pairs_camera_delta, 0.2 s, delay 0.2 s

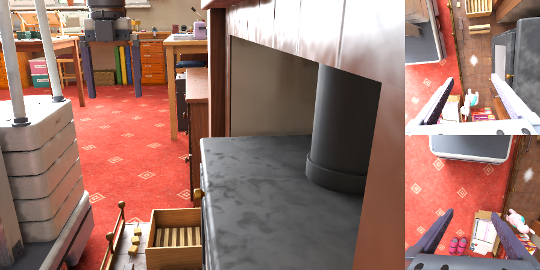R -684 86 414, 2 95 33, 100 -3 4, 80. L -174 -87 661, 2 95 33, 100 -3 4, 80. Camera 896, -2 -95 -33

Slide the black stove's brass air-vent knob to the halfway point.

L: position x=+3 y=+7 z=-2 rotation rx=-0.4 ry=-2.2 rz=-2.8
